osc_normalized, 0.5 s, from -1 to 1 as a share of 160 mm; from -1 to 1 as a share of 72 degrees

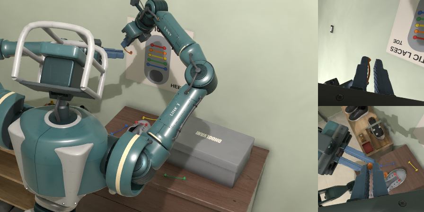R 475 43 468, 16 59 -79, 97 -26 0, 8. L 472 65 421, 63 -76 -15, 77 64 0, 12. Base. Camera -766 -613 1113, 78 32 -54, 42 -91 7

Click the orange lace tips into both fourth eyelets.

[0.000, 0.000, 0.007, 0.000, 0.000, 0.000, 0.86, -0.014, 0.018, 0.000, -0.001, -0.005, 0.001, 0.57, 0.000, 0.000, 0.000]
